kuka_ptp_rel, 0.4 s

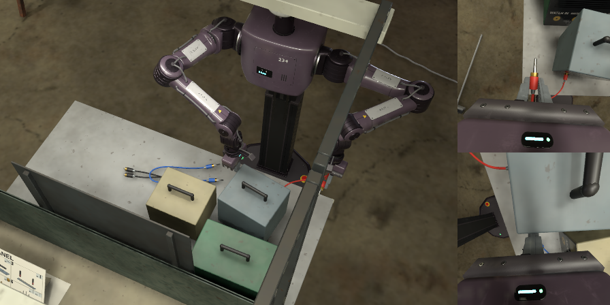R joints 100 23 -119 108 -56 1 94, 413 -41 183, 2 14 -99, 98 -19 -1, 0. L joints 98 87 -99 133 -73 -13 129, 407 302 282, 34 -3 -94, -9 -100 0, 17. Torso joints 872. Base. Camera 1445 323 2046, -50 -19 -85, -37 93 0

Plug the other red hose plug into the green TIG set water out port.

R: PTP_REL {A1 -1.07, A2 -1.90, A3 1.64, A4 0.88, A5 -1.37, A6 -1.90, A7 6.91}
R: GRIP(0.1)
L: PTP_REL {A1 -0.03, A2 0.02, A3 -0.03, A4 -0.11, A5 0.08, A6 0.02, A7 -0.14}
L: GRIP(0.4)
